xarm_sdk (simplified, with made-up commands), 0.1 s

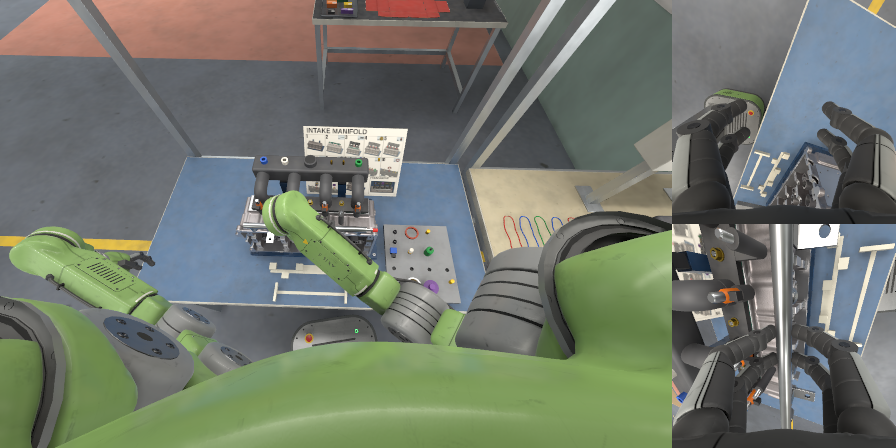R 418 39 285, 34 -6 -94, -92 17 -34, 12, tips 18 -14 146, 18 14 146, -18 14 146, -18 -14 146. L 335 518 237, 0 -1 -100, 98 18 0, 84, tips 18 50 146, 18 -50 147, -18 -50 147, -18 50 147. Base. Camera 95 -7 927, 45 -7 -89, -14 -99 0
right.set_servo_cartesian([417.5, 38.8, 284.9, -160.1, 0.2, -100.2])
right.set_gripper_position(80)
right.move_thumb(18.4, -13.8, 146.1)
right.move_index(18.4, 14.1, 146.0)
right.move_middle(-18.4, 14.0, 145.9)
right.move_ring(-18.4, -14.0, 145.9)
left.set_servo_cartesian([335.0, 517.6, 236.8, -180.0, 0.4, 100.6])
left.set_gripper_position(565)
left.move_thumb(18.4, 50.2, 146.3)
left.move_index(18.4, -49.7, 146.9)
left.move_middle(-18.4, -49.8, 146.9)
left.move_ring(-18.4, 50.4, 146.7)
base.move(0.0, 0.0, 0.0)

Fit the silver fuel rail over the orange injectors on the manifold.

right.set_servo_cartesian([441.5, 34.9, 325.3, -160.0, 0.0, -100.3])
right.set_gripper_position(0)
right.move_thumb(18.4, 14.8, 130.0)
right.move_index(18.4, -22.8, 122.4)
right.move_middle(-18.4, -24.1, 122.2)
right.move_ring(-18.4, 24.0, 121.5)
left.set_servo_cartesian([335.0, 517.6, 236.8, -180.0, 0.3, 100.6])
left.set_gripper_position(569)
left.move_thumb(18.4, 50.0, 146.3)
left.move_index(18.4, -50.0, 146.9)
left.move_middle(-18.4, -50.1, 146.9)
left.move_ring(-18.4, 50.5, 146.7)
base.move(0.0, -0.1, 0.0)
